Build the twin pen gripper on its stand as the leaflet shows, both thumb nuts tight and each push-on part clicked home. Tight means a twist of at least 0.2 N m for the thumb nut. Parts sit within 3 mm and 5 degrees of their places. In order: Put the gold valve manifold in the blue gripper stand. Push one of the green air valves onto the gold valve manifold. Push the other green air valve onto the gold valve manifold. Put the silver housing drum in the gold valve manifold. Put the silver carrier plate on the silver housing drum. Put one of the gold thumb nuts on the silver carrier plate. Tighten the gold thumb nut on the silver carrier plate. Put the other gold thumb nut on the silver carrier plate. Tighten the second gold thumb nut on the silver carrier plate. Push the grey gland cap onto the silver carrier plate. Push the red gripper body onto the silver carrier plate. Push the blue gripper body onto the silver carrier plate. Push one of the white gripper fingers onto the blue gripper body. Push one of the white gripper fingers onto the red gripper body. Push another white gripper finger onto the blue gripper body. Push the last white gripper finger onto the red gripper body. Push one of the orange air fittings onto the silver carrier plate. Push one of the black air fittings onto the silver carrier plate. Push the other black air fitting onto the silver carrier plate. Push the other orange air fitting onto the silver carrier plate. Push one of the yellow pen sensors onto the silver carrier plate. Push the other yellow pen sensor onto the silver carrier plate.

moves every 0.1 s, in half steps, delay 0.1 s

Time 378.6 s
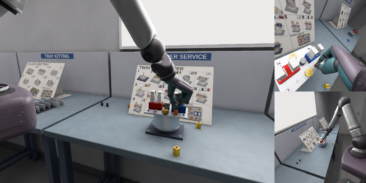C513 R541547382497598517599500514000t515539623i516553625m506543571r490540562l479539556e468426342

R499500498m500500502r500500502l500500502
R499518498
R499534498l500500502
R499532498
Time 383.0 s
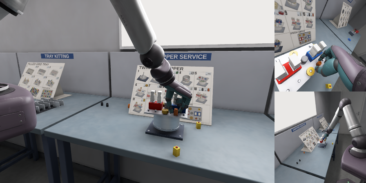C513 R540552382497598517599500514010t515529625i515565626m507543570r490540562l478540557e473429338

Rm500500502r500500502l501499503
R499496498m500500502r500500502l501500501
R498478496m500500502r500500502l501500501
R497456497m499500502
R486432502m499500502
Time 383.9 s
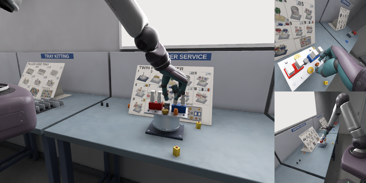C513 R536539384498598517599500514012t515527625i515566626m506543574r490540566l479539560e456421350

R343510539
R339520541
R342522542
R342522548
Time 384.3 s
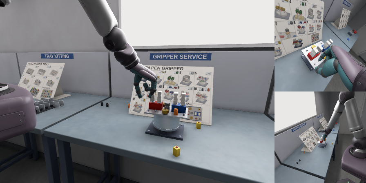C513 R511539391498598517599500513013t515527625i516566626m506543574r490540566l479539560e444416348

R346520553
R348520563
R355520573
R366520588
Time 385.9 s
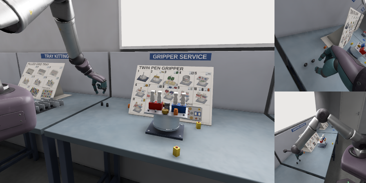C513 R446556471497599516599500514013t515527625i516566626m506543574r490540566l479539560e432443391

R498564525
R501540506
R500520500
hold
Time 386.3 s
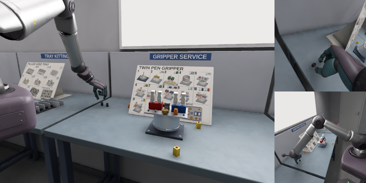C513 R446566476498599517599500514013t515527625i516566626m506543574r490540566l479539560e431454398

R501500497
hold
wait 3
R502496495
hold
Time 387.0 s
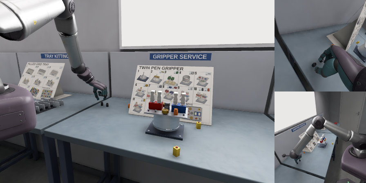C513 R446567476498599517599500514013t515527625i516566626m506543574r490540566l479539560e431455398

hold
R501498497
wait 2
R500510504
R500524511
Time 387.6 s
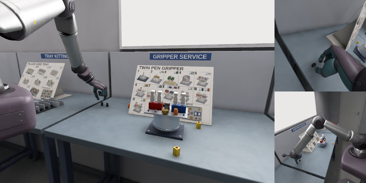C513 R446567476498599517599500514013t515527625i516566626m506543574r490540566l479539560e431454398

R500536511
R501538506t500506500i500494500
R500532500
R499524498t500506500i500494500
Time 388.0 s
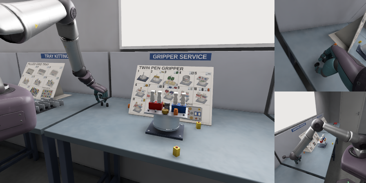C513 R446573478498599517599500514009t515529625i516564626m506543574r490540566l479539560e431459401

Rt500505500i500493500
R501504497t500502499i500497499
Rt501506498i501493497m500500499r500500499l500500499
Rt501511497i502490496m501500497r500500497l500500497
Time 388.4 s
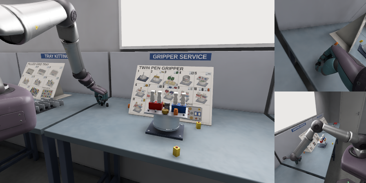C513 R446575478498598517599500514005t515532625i515560626m506543574r490540566l479539560e431461402

Rt501512496i502489496
Rt501512496m500500497r500500497
Rm500500497r500500497l501501498
R501496497m500500497l501501498
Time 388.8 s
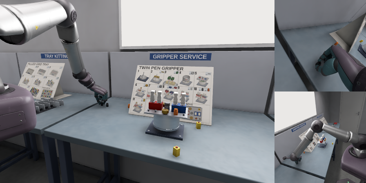C513 R446575478498599517599500514003t515533624i516559625m506544571r490540562l479539557e431461402

R500480496m500500497r500500497l501501498
R499458494m500500497l500500498e498470486
R500430480m500500497r500501497l500500498e499444472
R501414461e500424459
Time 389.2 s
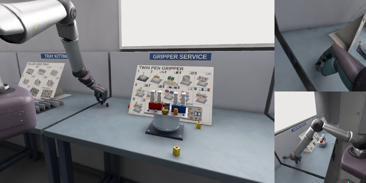C513 R446573478498599517599500514003t515533624i516559625m507544568r490540559l479540554e431459401

R500416424m500500497l500501498
R500428389
R501452360m500501498r499501499
R502470347
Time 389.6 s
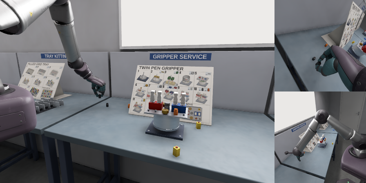C513 R446558465498598518599500514003t515533624i516559625m507544564r490541557l479541552e431444392

R502484342
R504490342m500501499r500501499l500501499
R508490340
R512490340
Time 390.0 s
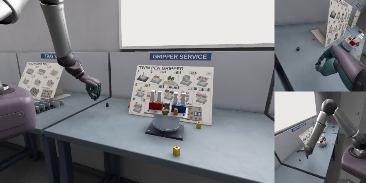C513 R446555442498598518599500514004t515533624i516559625m507545563r490542557l478541552e429430380

R524488342
R539488346
R560484357
R581482369
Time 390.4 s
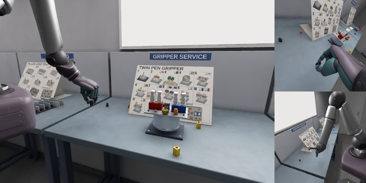C513 R449553415498598518599500514004t515533624i516559625m507546563r490542556l478542551e428421367

R605480390
R623480410
R638478436
R648476458
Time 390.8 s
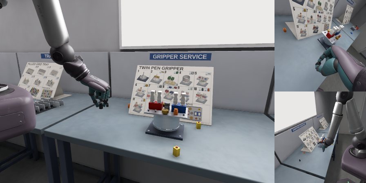C513 R468550394497598517599500514004t515533624i516559625m507546563r490542556l478542551e432416356

R653476476
R655476486
R653478491
R649480493
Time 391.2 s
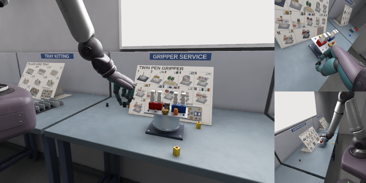C513 R494546390497598517599501514004t515533624i516559625m507546563r490542556l478542551e440415350

R633486495
R613492495
R584502497
R558508497
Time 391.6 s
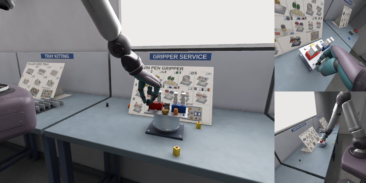C513 R514544389497599517599501514004t515533624i516559625m507546563r490542556l478542551e449418351

R532510497
hold
hold
hold
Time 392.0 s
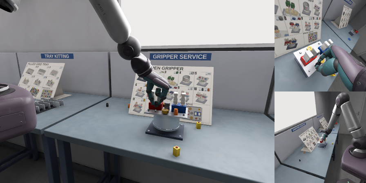C513 R522546389497599517599500514004t515533624i516559625m507546563r490543556l478542551e454421351

hold
hold
R497500499
R496500500
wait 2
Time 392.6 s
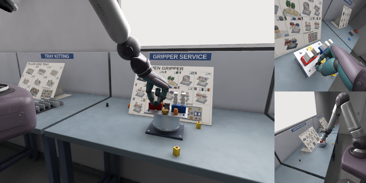C513 R522546389498598517599500514004t515533624i516559625m507546563r490543556l478542551e454421351

hold
R499510498
R500520500
R500522500
R500518500
